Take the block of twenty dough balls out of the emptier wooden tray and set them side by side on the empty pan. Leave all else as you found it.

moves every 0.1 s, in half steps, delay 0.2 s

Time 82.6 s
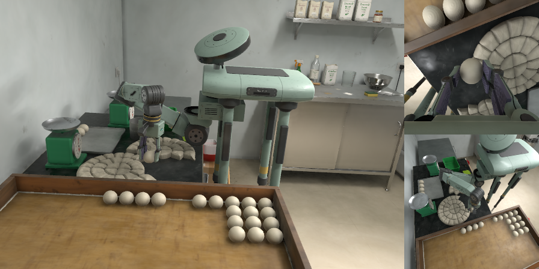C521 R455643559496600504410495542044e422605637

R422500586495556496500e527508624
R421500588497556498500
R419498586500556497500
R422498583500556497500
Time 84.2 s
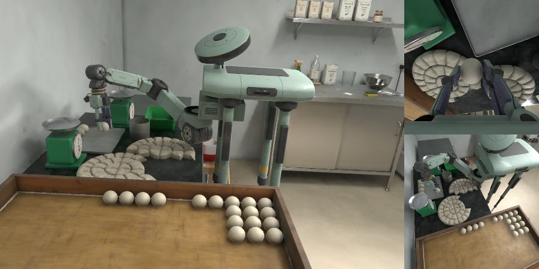C521 R391643631514598486548505587044e447613694

R396526545505532497500
R397538521504520498500
R417550498503510500500
R442552483
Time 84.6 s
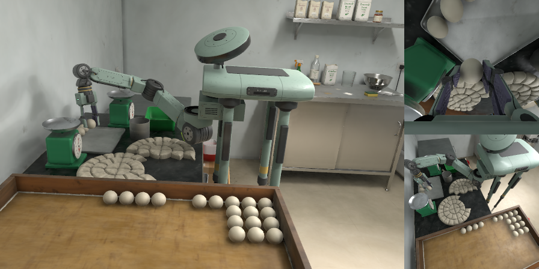C521 R370648642516597484569500572044e439615687

R468546482
R484534488
R495518493
R498506496
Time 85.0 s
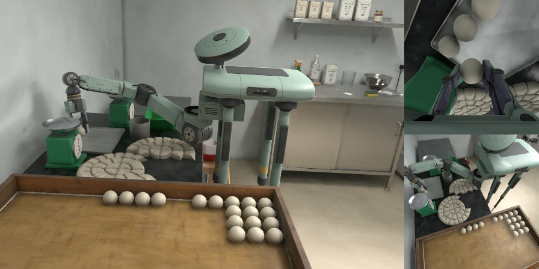C521 R362657640516598485570500571044e433619682

hold
hold
R505526491
R508550483
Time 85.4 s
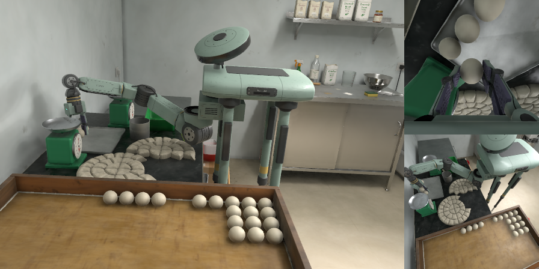C521 R361658640515598485570500571044e433620682

R505558484
R504548488
R503536490
R502524494500500500516
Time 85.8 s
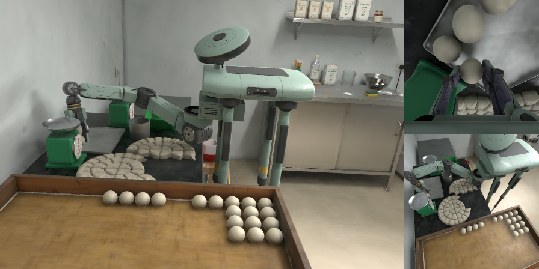C521 R362669637515598485570500571044e433624685

R500512497
R500506500
hold
hold
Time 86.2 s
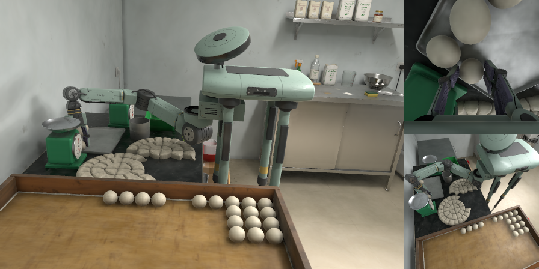C521 R363672636515598485570500571060e433626685

hold
R500462500
R504424501
R522392505
R548388510499498502500e526452513
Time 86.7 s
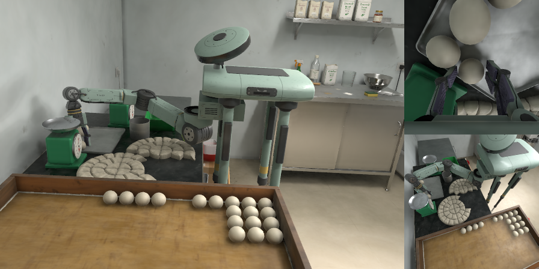C521 R363668636515598485570500571060e433622684

R581406510499492502500
R606432505499484502500
R612460471498472503500
R608480437496460505500
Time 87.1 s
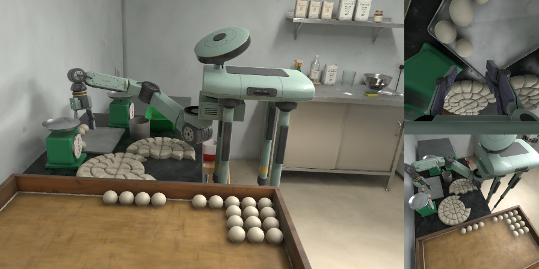C521 R375647637514598485567501574060e443614691

R602496420497452508500
R601502417497446510500
R600504416499444512500
R598504412501444511500
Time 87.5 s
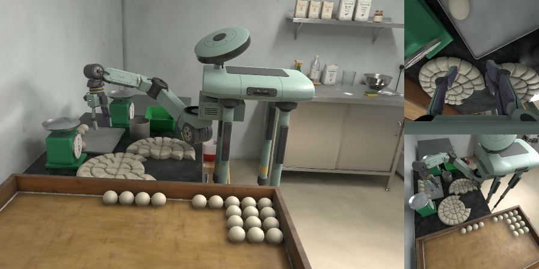C521 R397643625512599488543506590060e448612695

R597502406501442511500e469496468
R595498409503444510500
R592500409503444510500
R593502408505442509500
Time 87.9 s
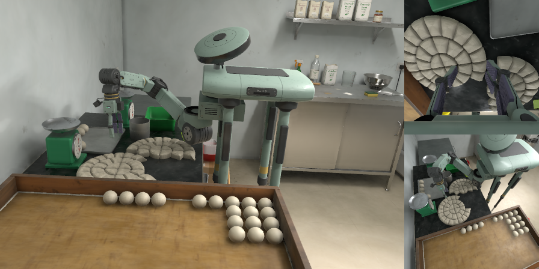C521 R417643607506600493505506600060e443610689

R593500408504442508500
R592498409503444505500
R596500405502442501500
R595502402500442500504e457482387
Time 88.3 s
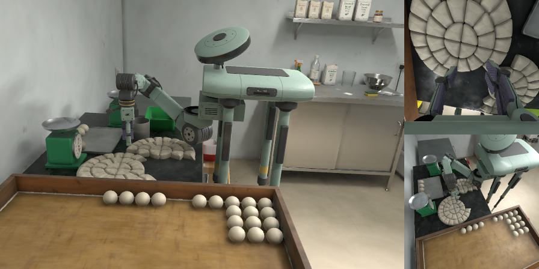C521 R435643588501600499465501594060e435604673

R593502405500444500500e448508372
R592500407498444499500e452516360
R592500407498444499500e472506361
R592500407498444499500
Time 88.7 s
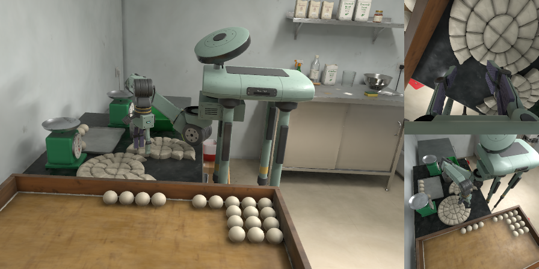C521 R455643568499600501430499571064e425603647

R594500406498442499500e503500357
R590498408498444499500e505522351
R590500405498444499500e519524350
R592502402498444499500e538514359
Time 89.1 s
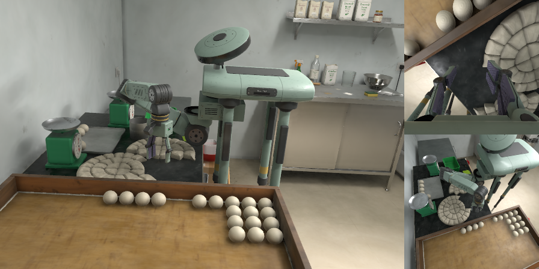C521 R473643549500600501408499538064e424603617

R594502404498444499500
R597500406498442499500
R597500406498442499500
R596500405497444500500
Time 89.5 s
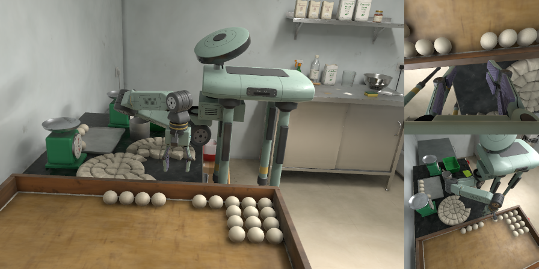C521 R492643529500600501400500498064e434605588

R591500401496444499500
R589502400497444498500
R588504401498446499500
R592506402497450500500
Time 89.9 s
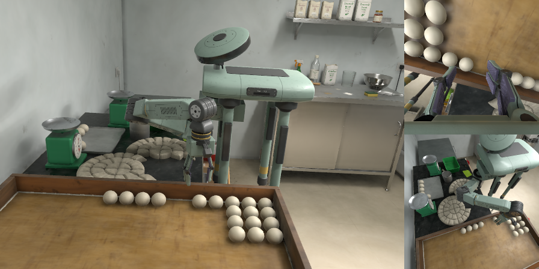C521 R511643509500600501409500459064e452607567

R586512407497462500500
R575520411497474500500
R559528425
R545530443496496499500
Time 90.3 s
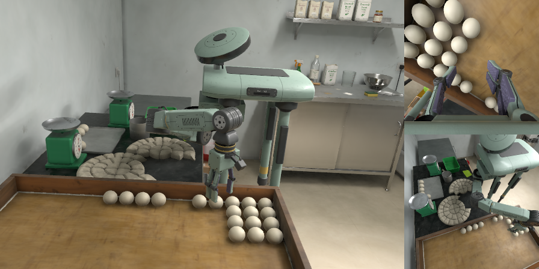C521 R530644489500600502427501432064e476611552

R527530463
R515524478
R504518488
R499512494
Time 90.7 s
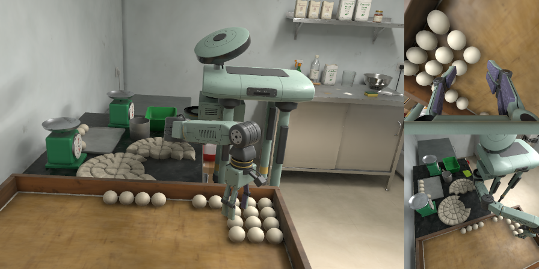C521 R539650479500600501429500429064e487614548

R498508499
hold
hold
hold
